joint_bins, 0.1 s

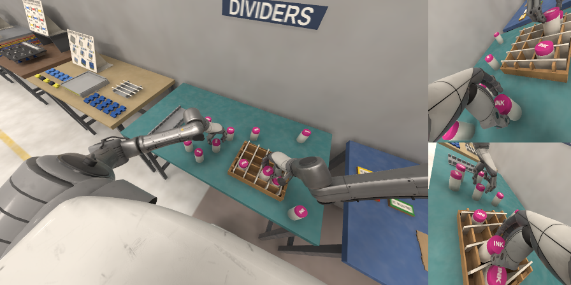R joints 81 50 -126 124 -2 -42 107, 489 -82 126, -1 2 -100, 77 64 0, 38, tips 14 23 134, 26 77 136, 6 77 135, -12 47 60. L joints 20 47 -39 114 43 -57 8, 568 215 88, 0 0 -100, -73 68 0, 56, tips 13 -15 134, 25 -87 135, 7 -87 135, -10 -43 71. Torso joints 903. Base. Camera 123 31 733, 54 24 -81, 41 -91 0

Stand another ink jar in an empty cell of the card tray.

124 126 128 124 125 129 129 57 128 128 128 128 128 128 128 128 128 128 128 128 128 128 128 128 128 128 128 137 128 128 128 128 128 128 128 128 128 128 128 128 127 128 128 128
